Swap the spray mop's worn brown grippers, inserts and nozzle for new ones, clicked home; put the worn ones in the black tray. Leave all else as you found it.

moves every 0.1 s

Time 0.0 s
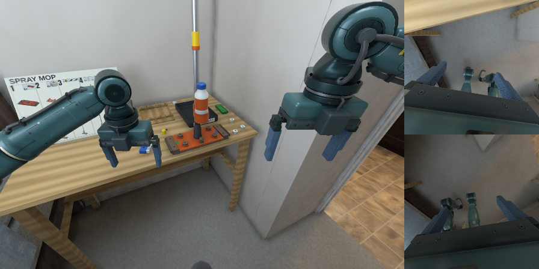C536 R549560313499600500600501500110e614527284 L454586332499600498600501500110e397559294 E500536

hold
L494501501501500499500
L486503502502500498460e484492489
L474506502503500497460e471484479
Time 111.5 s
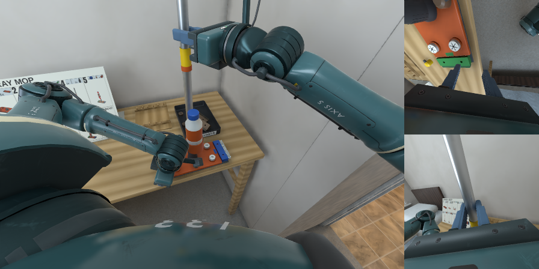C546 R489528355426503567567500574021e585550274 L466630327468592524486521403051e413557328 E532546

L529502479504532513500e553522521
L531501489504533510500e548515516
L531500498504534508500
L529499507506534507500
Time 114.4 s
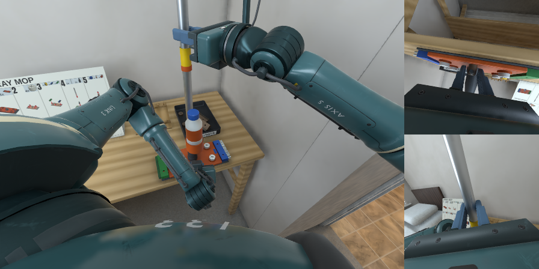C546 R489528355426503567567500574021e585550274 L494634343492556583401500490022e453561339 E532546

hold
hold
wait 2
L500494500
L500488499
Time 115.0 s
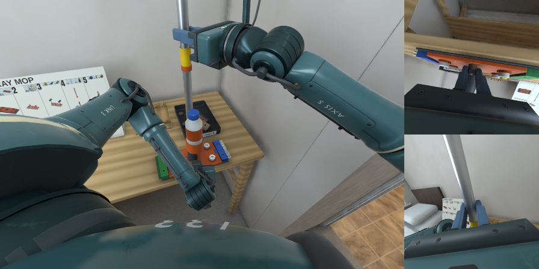C546 R489528355426503567567500574021e585550274 L494634343492556582401500490019e452560339 E532546

L499482499500499499500
L496482498501498496500
L486486496502497489500
L478488494504495481500e462502495
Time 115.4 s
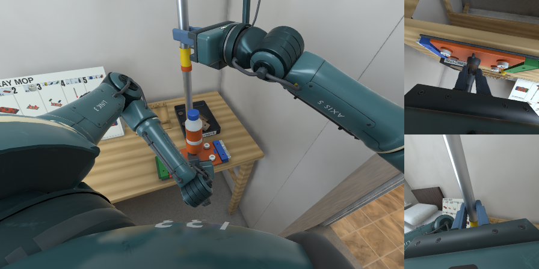C546 R488528355426503567567500574021e584550274 L491627342494556583401508487019e447557340 E532546

L472491495504492475500e445509487
L470494500503490471500e433510478
L470496508502488469500e429506470
L471496517501486469500e435495469
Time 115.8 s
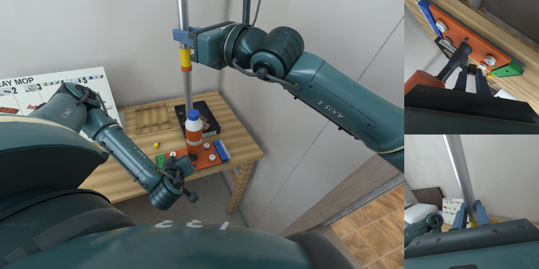C546 R489528355426503567567500574021e585550274 L479624342504552585416547475019e420561331 E532546

L474496526500484469500
L478497533498483469500
L482499539496481470500
L485501544494480471500
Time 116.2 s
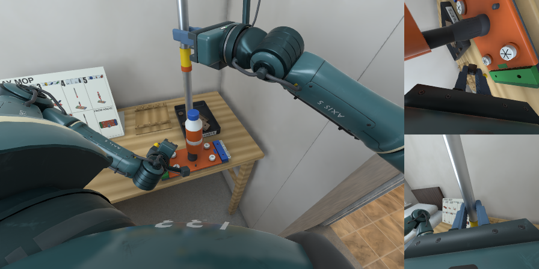C546 R489528355426503567567500574021e585550274 L469623356506552585453577456019e403554322 E532546

L488501547492480471500
L491499548491480471500
L495498549490480472500
L498499549489480473500
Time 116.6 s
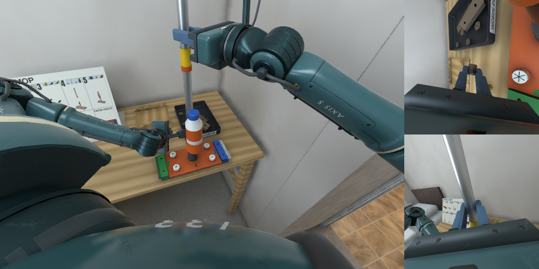C546 R489528355426503567567500574021e585550274 L465623376504561579503579439019e400549319 E532546

L502498548488480473500
L505497546488480474500e511496511
L508497546487480475500
L510500547486479475500
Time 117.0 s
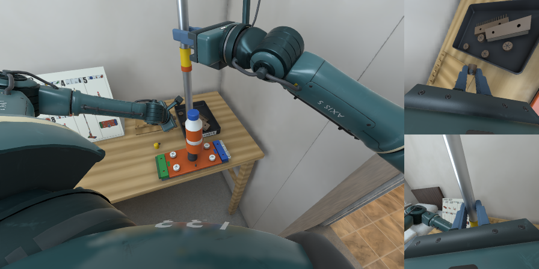C546 R489528355426503567567500574021e585550274 L466623396508572569550557435019e404548324 E532546

L512504549486478476500
L514507550487477477500
L515512549489476479500
L514518545491477482500
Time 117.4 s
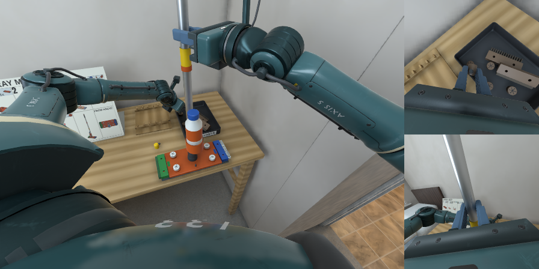C546 R489528355426503567567500574021e584550274 L472626418513580558584522451019e419553333 E532546

L511522535493481487500
L509523524495485491500
L506524515496489494500
L504523509497492496500
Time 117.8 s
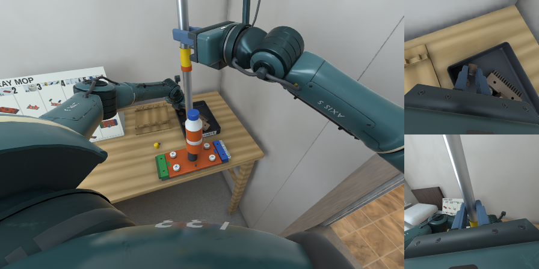C546 R488528355426503567567500574021e584550274 L476635429513583554596503471019e437561337 E532546

L502516504498495498500
hold
hold
hold
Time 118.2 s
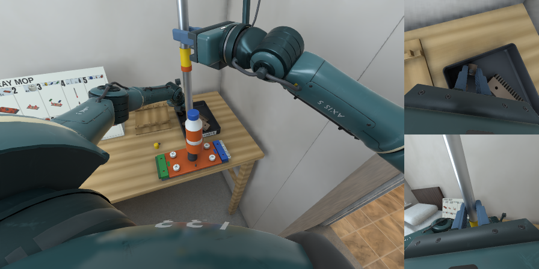C546 R488528355426503567567500574021e585550274 L477639431512584553597501476019e442564337 E532546

L500500500500501500515
hold
L499501500500500500500
hold
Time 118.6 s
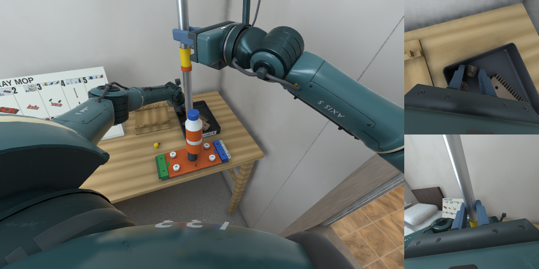C546 R489528355426503567567500574021e585550274 L477639431513584553597501475034e442564337 E532546

L500499499
L500491497
L498482494500500501500e482484501
L495476486497502506500e479477502
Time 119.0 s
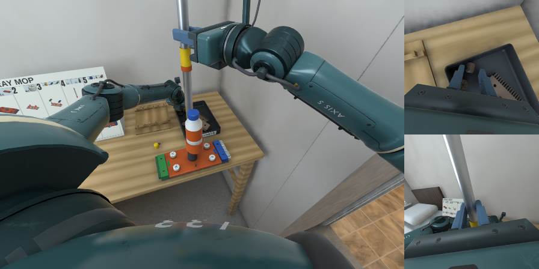C546 R489528355426503567567500574021e585550274 L476635429512584553597502475034e438561337 E532546

L491474477493505513504
L488479469488509520500
L486486463483512525500
L485492460480513527500
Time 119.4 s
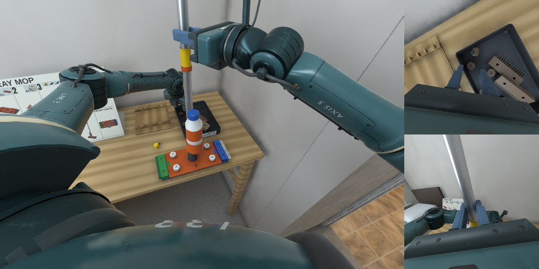C546 R489528355426503567567500574021e585550274 L472626417494592539590522462038e432552338 E532546

L484494459479514527500
L484497458478514526500
L483498457476514525500e515493505
L482501457474514524500
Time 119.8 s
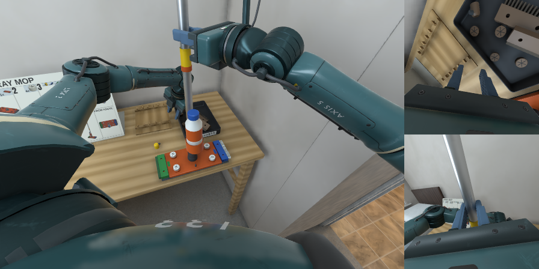C546 R489528355426503567567500574021e585550274 L464624400465592514569536437038e435548339 E532546

L482502457473513523500
L482506457472512522500
L484509458471512520500
L486513462472510517500
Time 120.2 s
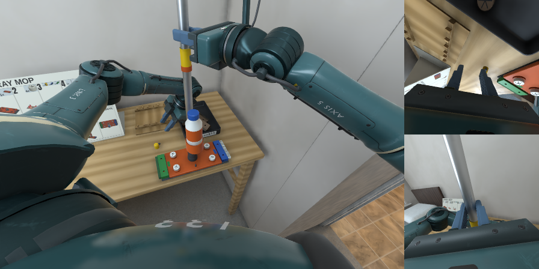C546 R489528355426503567567500574021e585550274 L457626382438578489545524414038e442551340 E532546

L489514468475508515500
L492512476480505512500
L495508483486503509500
L497504489491502505500
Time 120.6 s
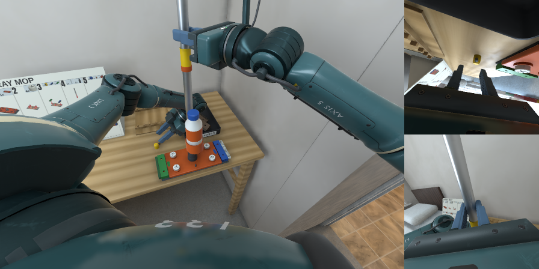C546 R488528355426503567567500574021e584550274 L453631371424560475534504406038e450558340 E532546

L499502494495501503500
hold
L500501499499500501500
hold
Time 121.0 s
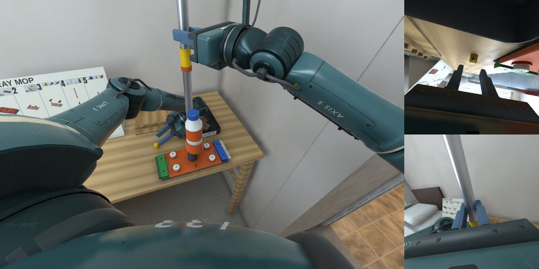C546 R488528355426503567567500574021e585550274 L453631370422556473533500406038e452560339 E532546

L500500500
hold
hold
L497506499
L495511498500499500495
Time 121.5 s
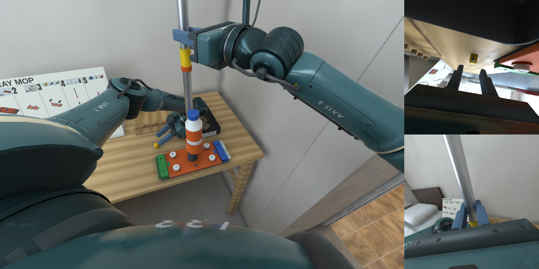C546 R489528355426503567567500574021e585550274 L452632370422556473533500406038e452560339 E532546

L493513497
L494513498
L494512498
L495510498e500501499
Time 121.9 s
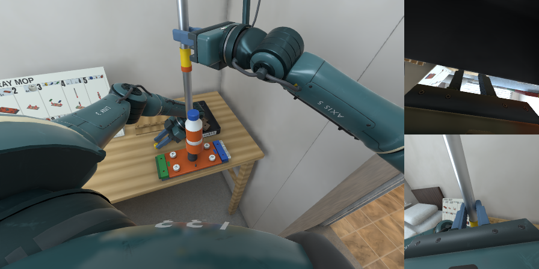C546 R489528355426503567567500574021e585550274 L450637369422556472534500406033e452564338 E532546

hold
L499501500
hold
L500500500500500500467
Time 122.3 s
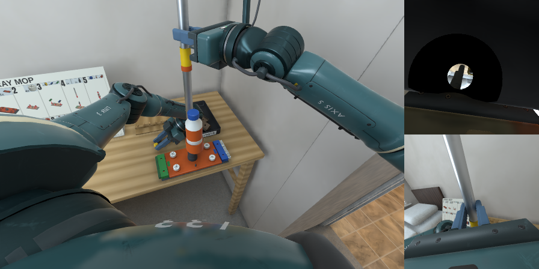C546 R489528355426503567567500574021e585550274 L449639368422556472534500406033e452563338 E532546

hold
hold
hold
hold
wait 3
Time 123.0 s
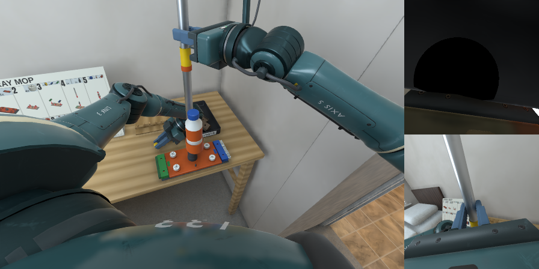C546 R489528355426503567567500574021e585550274 L449638368422556472534500406019e452563338 E532546

L499491499500500499500
L496482497500501497500
L488479492500505491500
L482481486499509486500
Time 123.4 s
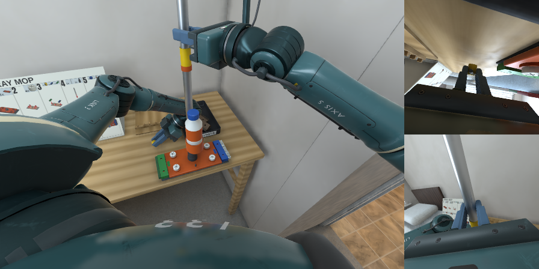C546 R488528355426503567567500574021e584550274 L447633367425561475530498405019e442557339 E532546

L480484479499512483500
L482488472500516481500
L487491466501521482500
L497494458501527486500
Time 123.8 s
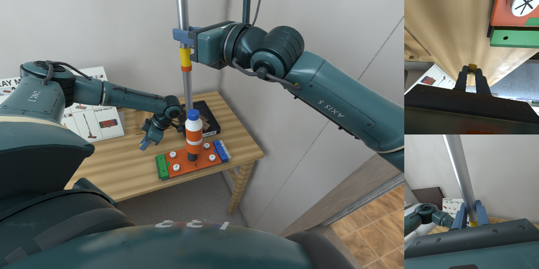C546 R489528355426503567567500574021e585550274 L440627356439579492506494400019e415547331 E532546

L508497453502532491500
L520500451503533496500
L531502454503533501500e515506510
L540502461503534504500e539510524
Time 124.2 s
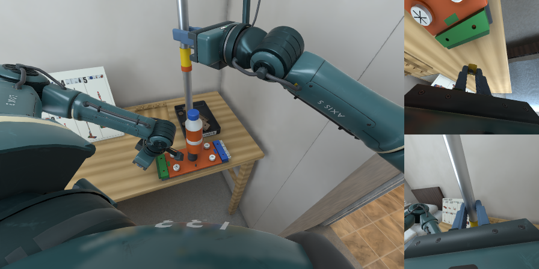C546 R489528355426503567567500574021e585550274 L445627339448583519465499406019e409547327 E532546

L547501471502535505500e553516527
L551499484502534506500e557517525
L553498497504534505500e559511520
L553498509508534504500
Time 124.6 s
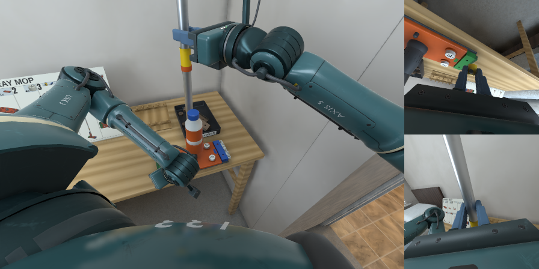C546 R488528355426503567567500574021e585550274 L469627329461577550419498441019e432553338 E532546

L551499518511532503500
L543502524513527503500
L535504525514523502500
L525507521512517502500
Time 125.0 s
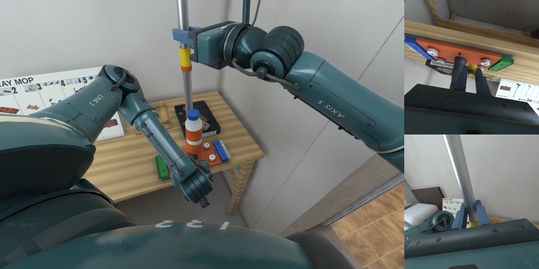C546 R488528355426503567567500574021e584550274 L488627338483564575402500478019e449554341 E532546

L517508516509511501500
L511507510506506501500
L507504505503503501500
L503502502
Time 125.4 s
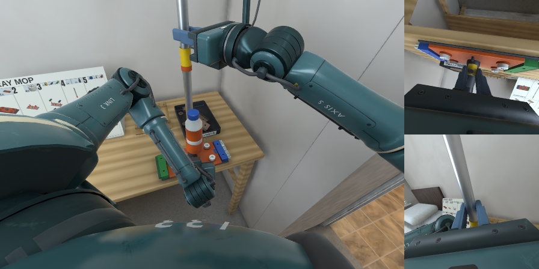C546 R488528355426503567567500574021e585550274 L494630343491556582401500489019e455555340 E532546

hold
hold
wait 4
L500501501
L500503501
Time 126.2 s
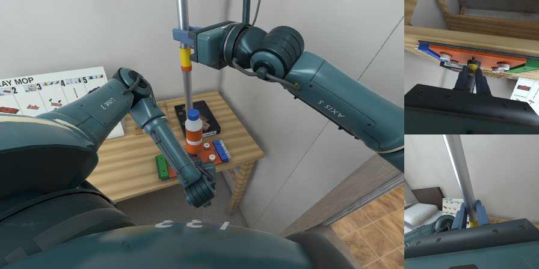C546 R489528355426503567567500574021e585550274 L494630343491556582401500489019e455555340 E532546

L501504501
L501505501
L501506500
L500506500
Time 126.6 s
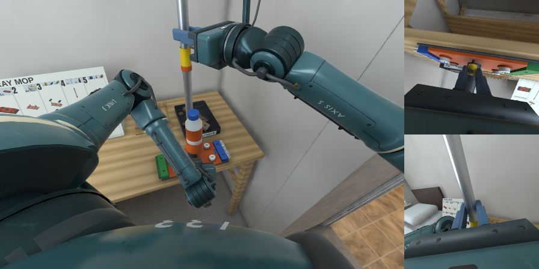C546 R489528355426503567567500574021e585550274 L494632343491556582401500489019e455557340 E532546

L500505500
L500506500
L500507500
L500508500
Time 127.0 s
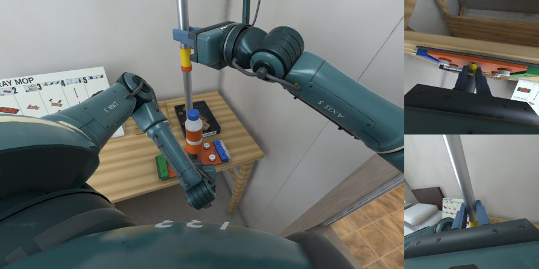C546 R489528355426503567567500574021e585550274 L494633343491555583401500489019e456558340 E532546

L500509500
L500508500
hold
L500501500499500500500
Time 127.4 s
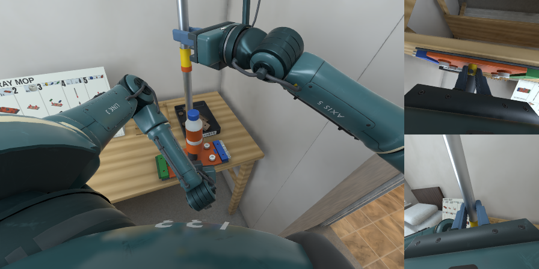C546 R489528355426503567567500574021e585551274 L494635344491555583401500489019e456559340 E532546

hold
hold
hold
hold
hold
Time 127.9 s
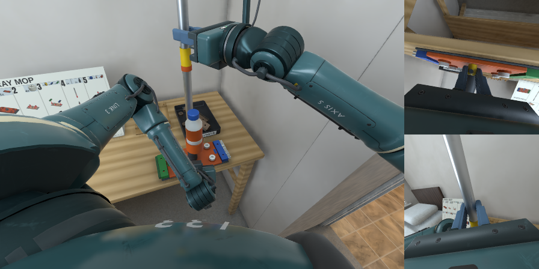C546 R489528355426503567567500574021e585550274 L494634343491555583401500489019e456559340 E532546

L500501500499501500515
L500501500499501500512
hold
hold
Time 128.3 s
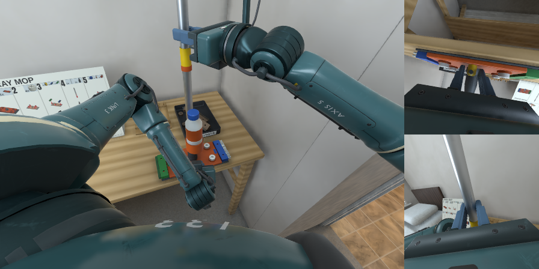C546 R488528355426503567567500574021e585550274 L494635343491556583401500490031e456558340 E532546

L501500500500500499503
hold
L500498497
L501494489
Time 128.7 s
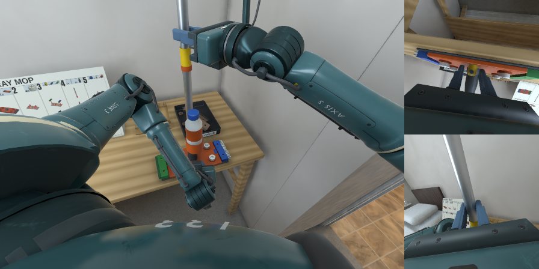C546 R488528355426503567567500574021e585550274 L494634343492556583401500490034e456558340 E532546

L503492482497500500500
L505494479491501498500
R500501500500500500517 L508494475483501497526
L513493466476501497500
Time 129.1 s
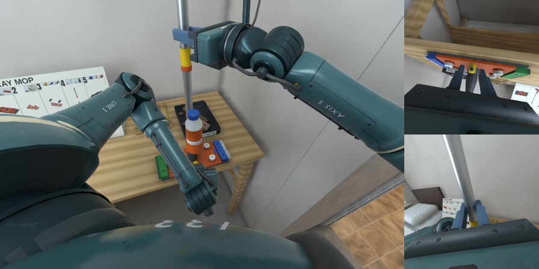C546 R489528355426503567567500574021e585550274 L496632334494566574400502491034e455557340 E532546

R502501498500500500540 L517491456472500498500
R508500493500500500534e511496495 L518489448469499498500
R515500487e519494491 L516488448471499498500
R519500481e525498486 L512488457478500498500
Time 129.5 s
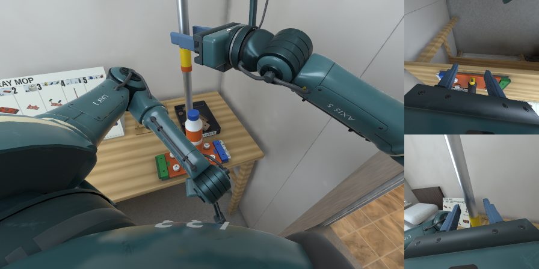C546 R492528352426503567567500574057e589549272 L503627314496591541401501489060e453554341 E532546

R522500479e525503484 L507491471486500498500
R524500478 L503495487
R523500479 L500499496498500500500
R519500482
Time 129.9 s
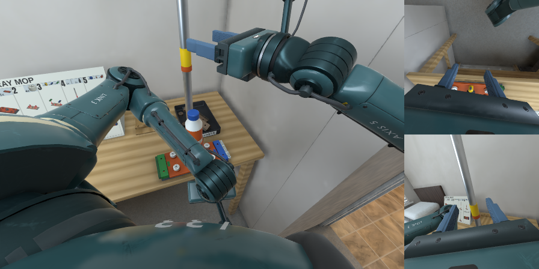C546 R502528343426503567567500574064e599551265 L505625306498596529401501490060e453554341 E532546

R513500487
R506500494
hold
hold
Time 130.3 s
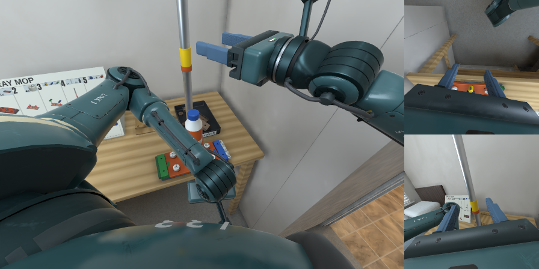C546 R505528339426503567567500574064e603551262 L505625306498596529401501490060e453554341 E532546

R500500500
hold
hold
hold
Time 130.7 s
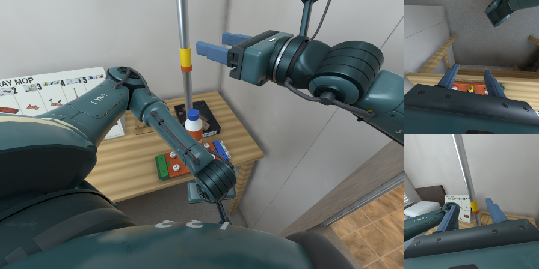C546 R505528339426503567567500574064e603551261 L505625306498596529401501490060e453554341 E532546

hold
hold
hold
hold
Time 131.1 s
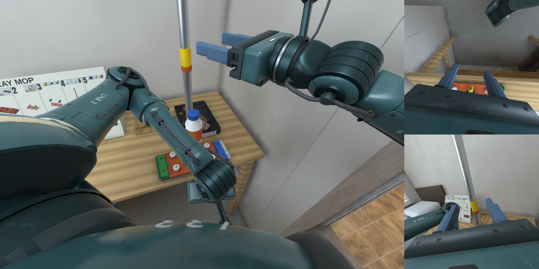C546 R505528339426503567567500574064e603551261 L505625306498596529401501490060e453554341 E532546

done
